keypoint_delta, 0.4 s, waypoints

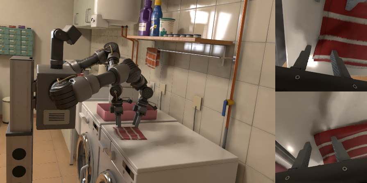R 29 497 1590, -23 97 -11, 25 -5 -97, 47. L -74 499 1563, 13 99 -2, 25 -5 -97, 46. Base. Camera 1375, 2 18 98, 100 -8 0

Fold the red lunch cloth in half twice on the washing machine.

R500511500 L500512501 B500500500
